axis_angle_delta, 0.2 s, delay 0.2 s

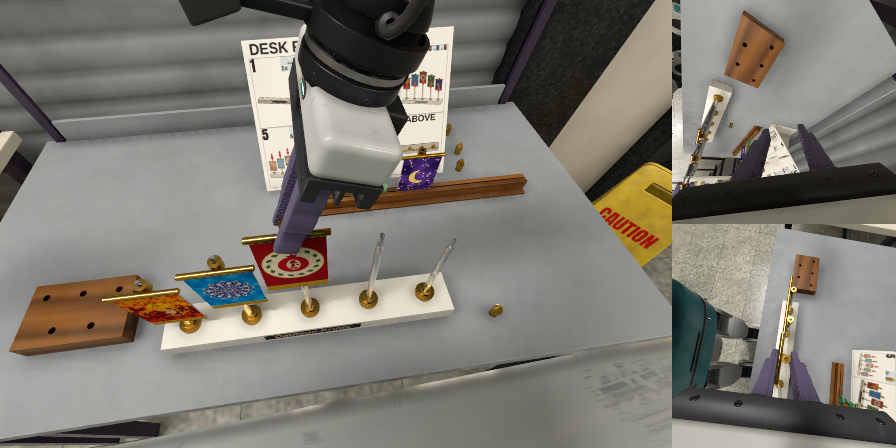R 323 6 291, 1 34 -94, 100 -3 0, 22. L 462 411 263, 42 -53 -74, 78 62 0, 51. Base. Head -10 55. Camera 141 -12 552, 56 -10 -82, -17 -99 0

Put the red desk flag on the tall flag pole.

right position: -0.2 0.0 -0.1; gripper: 0.0
base: 0.0 0.0 0.0
